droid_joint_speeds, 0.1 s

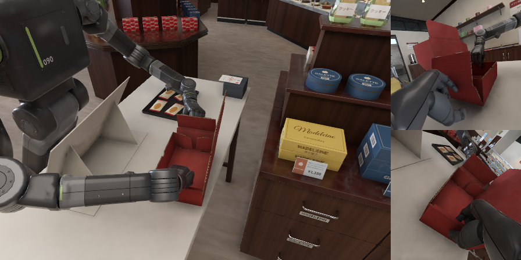R joints 51 32 -65 67 102 -65 -77, 476 -124 851, -1 10 -99, -7 99 10, 0, tips 16 37 124, 17 55 122, 7 46 60, -10 43 56, -22 42 51. L joints 12 43 -31 81 130 -45 -71, 419 171 860, 3 -70 -71, -67 51 -54, 24, tips 15 -19 124, 15 -74 125, 6 -44 74, -10 -40 66, -21 -39 60. Torso joints 391. Base. Camera 667 -560 1470, -22 75 -62, 96 29 1

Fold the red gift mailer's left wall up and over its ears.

[0.00, 0.01, 0.00, 0.01, 0.00, 0.00, 0.01, 1.00, 0.000, 0.000, 0.000, 0.000, 0.000, 0.000, 0.000, 0.000, 0.000, 0.000, 0.000, 0.000, 0.000, 0.000, 0.000, 0.19, -0.16, 0.03, -0.29, 0.09, -0.52, -0.52, 0.74, 0.000, 0.000, 0.000, 0.000, 0.000, 0.000, 0.000, 0.000, 0.000, 0.000, 0.000, 0.000, 0.000, 0.000, 0.000, -0.005, 0.000, 0.000, 0.00]
